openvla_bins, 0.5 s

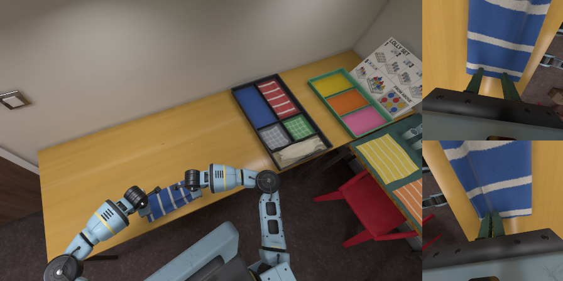R -87 262 1110, -4 46 89, -41 -82 41, 5. L -310 323 1051, -5 46 88, 40 82 -41, 40. Base. Camera 1943, 4 -46 -89

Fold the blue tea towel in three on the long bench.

128 128 128 128 128 128 5 127 131 137 129 130 127 93 128 128 128
